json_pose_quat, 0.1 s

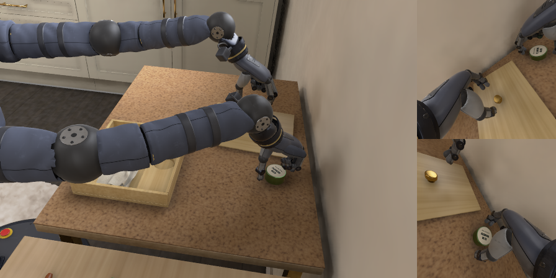R 795 -144 27, 0 0 -100, 95 32 0, 73, tips 15 3 124, 24 91 125, 7 91 126, -10 40 66, -22 39 60. L 783 61 87, 0 0 -100, -96 28 0, 52, tips 15 -14 125, 24 -81 125, 6 -81 125, -10 -41 66, -21 -39 60. Base. Camera 529 -694 557, 14 78 -61, 99 -14 5
{"right": {"position": [0.795, -0.144, 0.027], "rotation": [0.001, 0.581, 0.814, -0.001], "gripper": 0.073, "thumb": [0.015, 0.003, 0.124], "index": [0.024, 0.091, 0.125], "middle": [0.007, 0.091, 0.126], "ring": [-0.010, 0.040, 0.066], "little": [-0.022, 0.039, 0.060]}, "left": {"position": [0.783, 0.061, 0.087], "rotation": [0.001, 0.600, -0.800, 0.001], "gripper": 0.052, "thumb": [0.015, -0.014, 0.125], "index": [0.024, -0.081, 0.125], "middle": [0.006, -0.081, 0.125], "ring": [-0.010, -0.041, 0.066], "little": [-0.021, -0.039, 0.060]}, "base": [0.000, 0.000, 0.000]}

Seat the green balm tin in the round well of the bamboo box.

{"right": {"gripper": 0.070, "thumb": [0.015, 0.006, 0.124], "index": [0.024, 0.088, 0.125], "middle": [0.007, 0.089, 0.126], "ring": [-0.010, 0.040, 0.065], "little": [-0.021, 0.039, 0.060]}, "left": {"position": [0.782, 0.062, 0.087], "index": [0.024, -0.081, 0.126]}}
